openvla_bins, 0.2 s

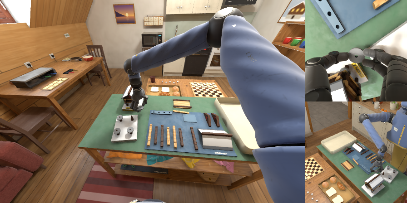R -95 49 825, 6 73 68, -62 56 -55, 34, tips 0 -30 159, 15 27 160, -15 27 160. Base. Camera 1480, -2 -76 -65

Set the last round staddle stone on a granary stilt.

103 141 105 129 128 126 32 128 128 128 128 128 128 128 128 128 128 128 128
